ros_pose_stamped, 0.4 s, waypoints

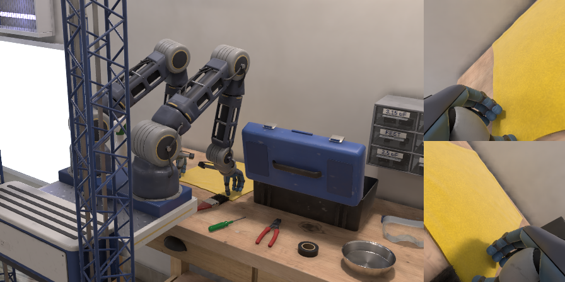R 610 -159 906, 5 0 -100, 100 1 5, 32, tips 13 17 104, 18 61 105, 3 62 105, -10 62 102. L 626 93 906, 5 2 -100, -93 -37 -6, 32, tips 13 -17 105, 18 -61 105, 3 -62 105, -10 -62 102. Camera -810 -1004 1671, 79 52 -33, 56 -83 3
right_pose: {position: {x: 0.6097, y: -0.1594, z: 0.9059}, orientation: {x: 0.703, y: 0.711, z: 0.018, w: 0.018}}
right_gripper: {position: 0.0321}
right_thumb: {thumb_x: 0.0128, thumb_y: 0.0168, thumb_z: 0.1042}
right_index: {index_x: 0.0177, index_y: 0.0612, index_z: 0.1052}
right_middle: {middle_x: 0.0033, middle_y: 0.0618, middle_z: 0.1054}
right_ring: {ring_x: -0.0105, ring_y: 0.0619, ring_z: 0.1024}
left_pose: {position: {x: 0.6263, y: 0.0926, z: 0.9065}, orientation: {x: -0.826, y: 0.563, z: -0.016, w: 0.023}}
left_gripper: {position: 0.0321}
left_thumb: {thumb_x: 0.0125, thumb_y: -0.0168, thumb_z: 0.1046}
left_index: {index_x: 0.0177, index_y: -0.0613, index_z: 0.1052}
left_middle: {middle_x: 0.0035, middle_y: -0.0618, middle_z: 0.1050}
left_ring: {ring_x: -0.0105, ring_y: -0.0623, ring_z: 0.1023}

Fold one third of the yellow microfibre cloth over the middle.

right_pose: {position: {x: 0.6104, y: -0.1601, z: 0.8893}, orientation: {x: 0.703, y: 0.711, z: 0.018, w: 0.019}}
right_thumb: {thumb_x: 0.0129, thumb_y: 0.0166, thumb_z: 0.1042}
right_index: {index_x: 0.0176, index_y: 0.0621, index_z: 0.1053}
right_middle: {middle_x: 0.0034, middle_y: 0.0621, middle_z: 0.1051}
right_ring: {ring_x: -0.0105, ring_y: 0.0617, ring_z: 0.1023}
left_pose: {position: {x: 0.6263, y: 0.0928, z: 0.8888}, orientation: {x: -0.826, y: 0.563, z: -0.015, w: 0.023}}
left_gripper: {position: 0.0320}
left_thumb: {thumb_x: 0.0130, thumb_y: -0.0167, thumb_z: 0.1040}
left_index: {index_x: 0.0176, index_y: -0.0621, index_z: 0.1053}
left_middle: {middle_x: 0.0035, middle_y: -0.0619, middle_z: 0.1050}
left_ring: {ring_x: -0.0105, ring_y: -0.0625, ring_z: 0.1022}
